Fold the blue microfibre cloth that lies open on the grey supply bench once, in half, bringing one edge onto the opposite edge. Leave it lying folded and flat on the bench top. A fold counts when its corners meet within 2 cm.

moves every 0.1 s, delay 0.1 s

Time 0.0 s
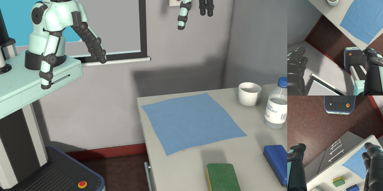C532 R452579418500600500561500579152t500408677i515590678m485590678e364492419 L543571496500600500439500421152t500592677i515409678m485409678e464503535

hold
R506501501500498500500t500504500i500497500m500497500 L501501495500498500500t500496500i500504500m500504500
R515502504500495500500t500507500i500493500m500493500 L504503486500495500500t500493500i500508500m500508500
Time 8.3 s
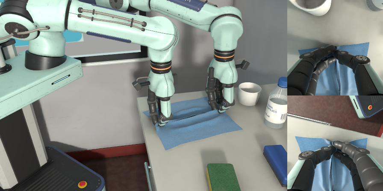C532 R509631428499600500471500596000t500491676i515505678m485505678e422546427 L560631443505600498528496404000t500506676i515492678m485492677e483553493

R503461488500500499500 L503460488496500494500
R504459485499500498500 L504458485496500493500
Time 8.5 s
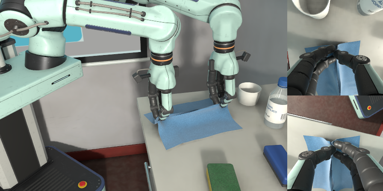C532 R510623426500600500471500596000t500491676i515505678m485505678e422545428 L560623441508600495528492404000t500506676i515492678m485492677e482548494

R504459484499500497500 L504460486496500493500
R504463485499500496500 L504463486496500494500
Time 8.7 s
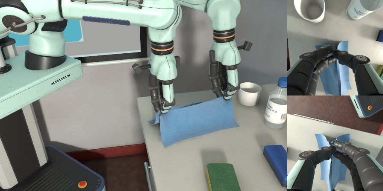C532 R511613422502600499471501596000t500491676i515505678m485505678e421543428 L561614437514599491528488405000t500506676i515492678m485492677e480543494

R503472488499500496500 L503471488497500495500
R502481492499500496500 L502481491498500496500
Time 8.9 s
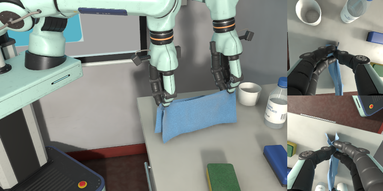C532 R512606419505600499472503596000t500491676i515505678m485505678e420540428 L562606434518598488527484405000t500506676i515492678m485492677e478539494

R501490495 L502489495
R501495498 L501496498499500499500
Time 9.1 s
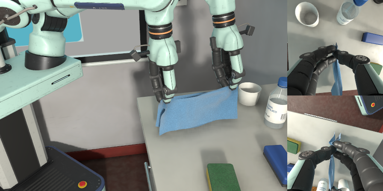C532 R512602418508600498472504596000t500491676i515505678m485505678e419538427 L562602433520597487527482405000t500506676i515492678m485492677e477537494

L501500500
hold
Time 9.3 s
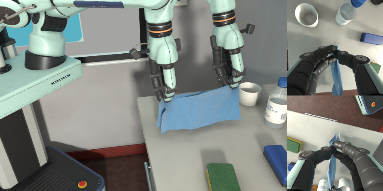C532 R512602417508600498472504596000t500491676i515505678m485505678e419538427 L563602432520597487527482405000t500506676i515492678m485492677e476537494

hold
hold
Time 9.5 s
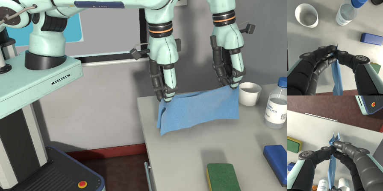C532 R512602418508600498472504596000t500491676i515505678m485505678e419538427 L563602433520597487527481405000t500506676i515492678m485492677e476537494

hold
hold
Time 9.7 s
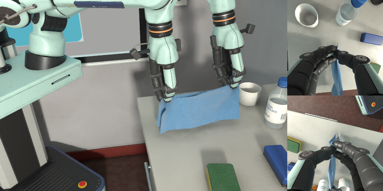C532 R512602417508600498472504596000t500491676i515505678m485505678e419538427 L563602433520597487527481405000t500506676i515492678m485492677e476537494

hold
hold
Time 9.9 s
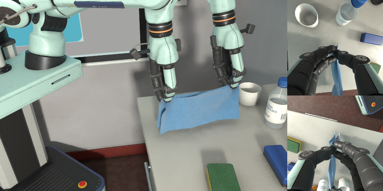C532 R512602418508600498472504596000t500491676i515505678m485505678e419538427 L563602433520597487527481405000t500506676i515492678m485492677e476537494

hold
R498503503501500501500 L499503504501500502500
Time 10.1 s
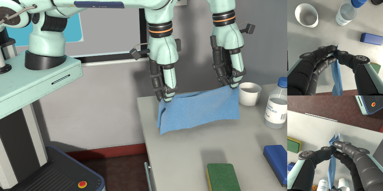C532 R512602417508600498472504596000t500491676i515505678m485505678e419538427 L563602433520597487527481405000t500506676i515492678m485492677e476537494

R497507508501500503500 L497506508502500503500
R496515515501500505500 L496514515503500505500
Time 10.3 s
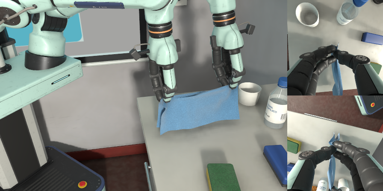C532 R512603418507600499472503596000t500491676i515505678m485505678e419538427 L562603434519597488527483405000t500506676i515492678m485492677e477538494

R494522522501500506500 L494522522505500508500
R491528526 L493528527506500510500
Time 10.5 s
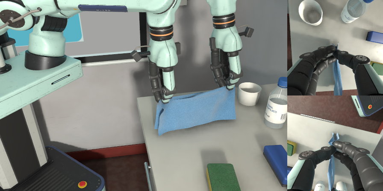C532 R511606422503600500471501596000t500491676i515505678m485505678e420540429 L561606438515598490528487405000t500506676i515492678m485492677e477538495

R491529528 L492530528507500510500
R490528530 L490530529505500508500
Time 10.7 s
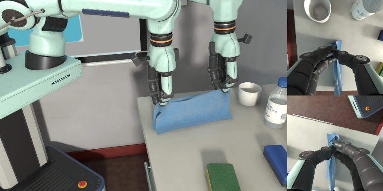C532 R509613428500600500471500596000t500491676i515505678m485505678e420540430 L560613444507600495528493404000t500506676i515492678m485492677e479541495

R490529531 L490529529503500506500
R490527529 L491527529502500504500
